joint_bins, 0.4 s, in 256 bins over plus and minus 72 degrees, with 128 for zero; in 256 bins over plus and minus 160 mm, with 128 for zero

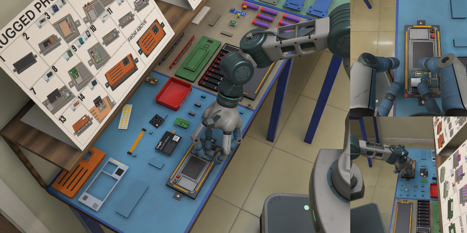R joints 102 -95 22 101 -38 40 92, 461 -44 58, 21 45 -87, 38 -85 -35, 57, tips 0 -37 157, 37 0 158, 0 39 159, -37 0 157. Torso joints 483. Base. Camera 435 551 1061, 12 -58 -81, -99 -10 -8

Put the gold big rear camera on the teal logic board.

122 135 128 121 124 134 133 87 128 128 128 128 128 128 128 126 127 128 128 128 128 128 128 128
